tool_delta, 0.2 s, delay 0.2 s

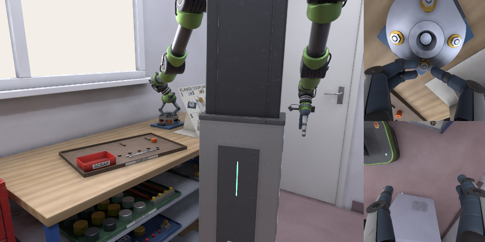R 647 392 1424, 0 100 0, 35 0 94, 126, tips 0 -75 146, 12 74 147, -12 74 147. L -82 363 1675, 0 100 0, 100 0 10, 22, tips 0 20 129, 12 -18 131, -12 -19 130. Base. Camera 436, 0 23 97, 100 1 0

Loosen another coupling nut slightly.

R500500500 L500500500500500500486t500492500i500508500m500508500
